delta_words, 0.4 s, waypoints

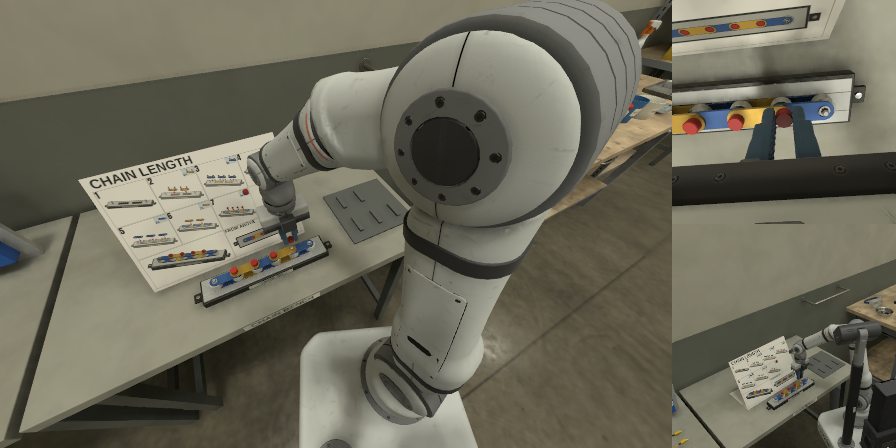R -121 487 363, 1 100 1, 89 -1 46, 16. Base. Camera 1433, 0 76 64, 100 0 0

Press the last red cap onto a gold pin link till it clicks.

R left 2 down 7 near 3 tipaway 0 close 7 B500500500
